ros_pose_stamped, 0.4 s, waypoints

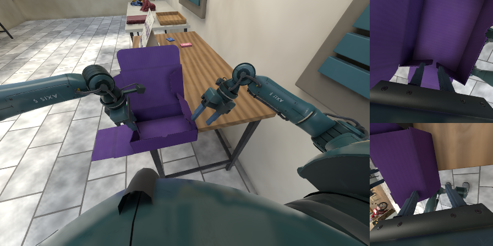R 428 -170 872, 1 55 -84, 0 -84 -55, 67. L 487 87 860, 12 -14 -98, -99 -3 -12, 34. Base. Head -14 49. Camera 103 -20 1253, 64 -16 -75, -25 -97 0
right_pose: {position: {x: 0.4276, y: -0.1702, z: 0.8724}, orientation: {x: -0.958, y: 0.003, z: -0.006, w: 0.287}}
right_gripper: {position: 0.0675}
left_pose: {position: {x: 0.4867, y: 0.0874, z: 0.8596}, orientation: {x: 0.712, y: -0.696, z: 0.092, w: 0.009}}
left_gripper: {position: 0.0335}
base: {forward: 0.0000, left: 0.0000, turn_left: 0.000}
head: {pan: -0.251, tilt: 0.851}

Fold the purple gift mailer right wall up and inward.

right_pose: {position: {x: 0.4349, y: -0.1323, z: 0.8626}, orientation: {x: -0.968, y: 0.008, z: -0.006, w: 0.251}}
right_gripper: {position: 0.0591}
left_pose: {position: {x: 0.4859, y: 0.0883, z: 0.8531}, orientation: {x: 0.712, y: -0.697, z: 0.087, w: 0.012}}
left_gripper: {position: 0.0338}
